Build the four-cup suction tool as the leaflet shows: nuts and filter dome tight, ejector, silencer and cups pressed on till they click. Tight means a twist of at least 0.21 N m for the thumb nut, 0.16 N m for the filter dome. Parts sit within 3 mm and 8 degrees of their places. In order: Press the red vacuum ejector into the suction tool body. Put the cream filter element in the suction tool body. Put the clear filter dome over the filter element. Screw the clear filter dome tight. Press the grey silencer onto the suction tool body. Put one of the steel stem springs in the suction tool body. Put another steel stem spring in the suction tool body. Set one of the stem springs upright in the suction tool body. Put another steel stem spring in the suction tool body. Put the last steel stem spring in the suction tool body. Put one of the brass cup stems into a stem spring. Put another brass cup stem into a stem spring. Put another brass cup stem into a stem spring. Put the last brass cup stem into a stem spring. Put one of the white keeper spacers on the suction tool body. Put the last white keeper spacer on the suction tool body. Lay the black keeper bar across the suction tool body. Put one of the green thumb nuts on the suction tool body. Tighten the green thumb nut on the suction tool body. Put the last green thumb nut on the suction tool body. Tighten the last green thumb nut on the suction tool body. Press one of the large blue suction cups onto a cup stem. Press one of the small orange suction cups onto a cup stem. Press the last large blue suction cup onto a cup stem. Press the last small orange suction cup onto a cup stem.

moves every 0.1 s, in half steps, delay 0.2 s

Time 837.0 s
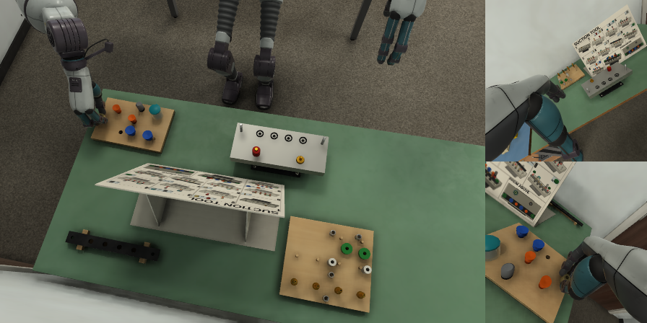C569 R379733384500600500491500400007t521544652i534571655m509571654e319690508 L579666400500600500519500598119t521514652i530370654m506370654e656685477

R500478498
R500468498
R500458498e499484492
R498442500
R498424500
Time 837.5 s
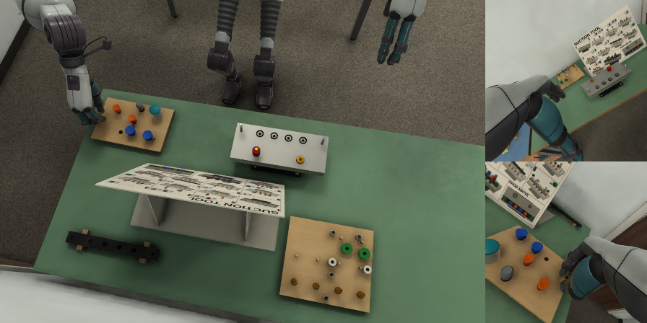C569 R379728384500600500491500400007t521544652i534571655m509571654e319689507 L579666400500600500519500598119t521514652i530370654m506370654e656685477

R502412500
R512408498
R533420492500496502500
R558436485500494502500
R578462479502492500500e520502423
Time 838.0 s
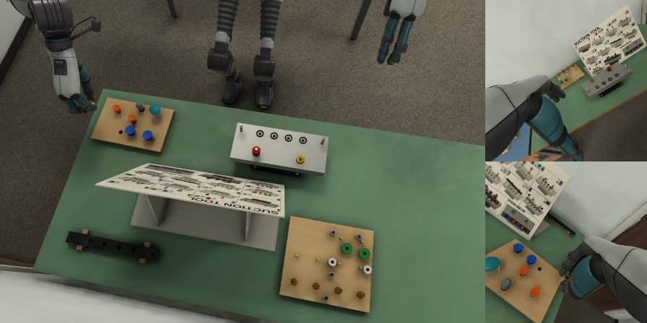C569 R381708384500600500491500400006t521544652i534571655m509571654e320685501 L579666400500600500519500598119t521514652i530370654m506370654e656685477

R589482475502492500500e523504418
R593496472500490500500
R596500472500490500500
R596498472500490500500
R597502474500490500500
